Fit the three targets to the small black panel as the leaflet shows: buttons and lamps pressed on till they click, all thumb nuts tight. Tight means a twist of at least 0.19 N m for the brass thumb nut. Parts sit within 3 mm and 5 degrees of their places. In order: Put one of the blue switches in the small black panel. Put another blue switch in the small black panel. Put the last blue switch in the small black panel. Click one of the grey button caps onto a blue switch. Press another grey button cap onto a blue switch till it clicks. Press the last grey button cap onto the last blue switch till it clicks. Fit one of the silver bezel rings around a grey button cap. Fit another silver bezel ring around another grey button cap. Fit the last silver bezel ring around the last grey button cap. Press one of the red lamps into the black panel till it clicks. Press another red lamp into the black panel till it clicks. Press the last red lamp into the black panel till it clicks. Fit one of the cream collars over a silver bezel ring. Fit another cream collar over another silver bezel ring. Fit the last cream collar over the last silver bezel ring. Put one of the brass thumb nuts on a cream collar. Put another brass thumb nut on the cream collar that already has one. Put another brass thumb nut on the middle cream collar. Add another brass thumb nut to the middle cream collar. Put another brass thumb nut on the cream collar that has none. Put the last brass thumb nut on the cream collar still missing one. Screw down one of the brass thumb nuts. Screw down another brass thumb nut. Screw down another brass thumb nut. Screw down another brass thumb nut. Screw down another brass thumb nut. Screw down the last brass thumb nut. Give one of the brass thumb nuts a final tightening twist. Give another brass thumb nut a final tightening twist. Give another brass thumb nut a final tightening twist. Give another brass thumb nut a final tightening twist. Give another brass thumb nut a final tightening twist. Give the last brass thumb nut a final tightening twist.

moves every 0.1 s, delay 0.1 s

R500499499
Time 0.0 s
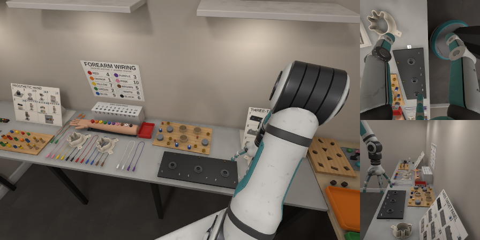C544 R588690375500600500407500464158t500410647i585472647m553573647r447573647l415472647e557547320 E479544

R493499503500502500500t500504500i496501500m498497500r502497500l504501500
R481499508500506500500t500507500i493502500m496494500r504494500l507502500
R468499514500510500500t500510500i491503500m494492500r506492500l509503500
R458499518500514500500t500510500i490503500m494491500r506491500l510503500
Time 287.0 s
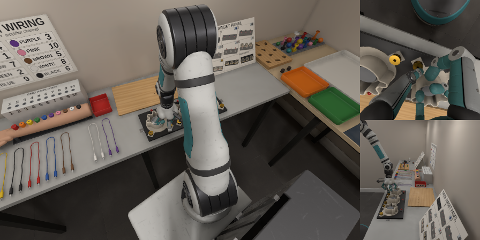C553 R485692389500600500401500512020t500500647i526491608m516522609r484522609l474492608e504546334 E463554

R501499496501451500500
R502499496500448500500
R502500496500448500500
R503500497500449500500
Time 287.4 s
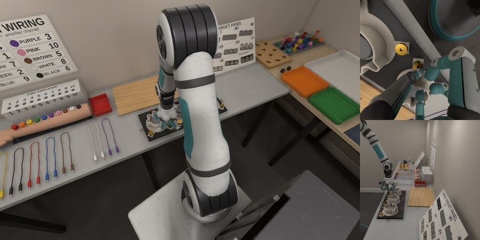C553 R485692388500600500417500444020t500500647i526491608m516522609r484522609l474492608e504545334 E463554

R503499497500449500500
R504499498500449500500
R504499498500449500500
R504501499500462500500
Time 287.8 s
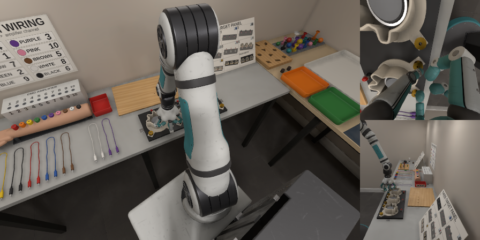C553 R486692387500600500479500402020t500500647i526491608m516522609r484522609l474492608e504545333 E463554

R502504499500483500500
R500505500500509500500
R498504499500534500500
R497503499500548500500t500497501
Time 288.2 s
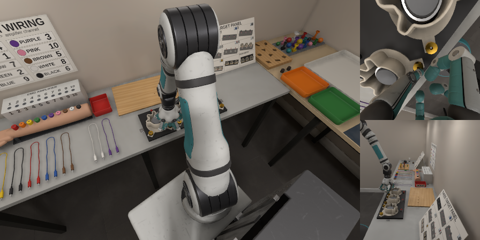C553 R487693387500600500491500400022t500502645i526491608m516522609r484522609l474492608e504545334 E463554

R497503499500552500500
R497503500500553500500t500496502
R497503501500553500500
R497503502500552500500
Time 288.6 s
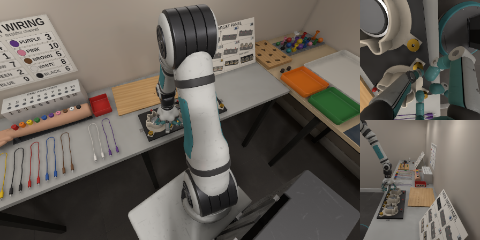C553 R486693388500600500425500434021t500502645i526491608m516522609r484522609l474492608e503546335 E463554

R498503503500553501500t500496503
R499503503500554501500t500495503
R500503503500555500500
R500504504500555500500
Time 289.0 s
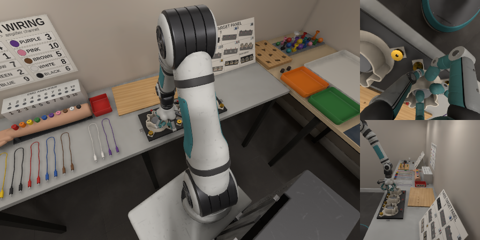C553 R485693389500600500400500506021t500502646i526491608m516522609r484522609l474492608e503546335 E463554

R501504503500555500500t500494503
R502504503500555500500
R503504503500555500500t500494503
R504504502500555501500
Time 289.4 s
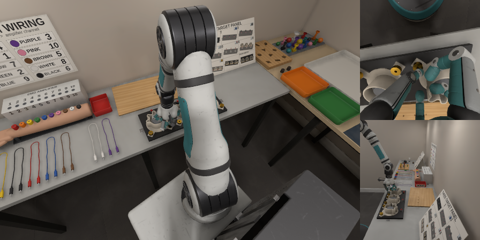C553 R486693391500600500435500576021t500501646i526491608m516522609r484522609l474492608e503546336 E463554

R504504501500555501500t500493503
R505504501500555500500
R505504500499554500500t500493504
R505503499499554500500
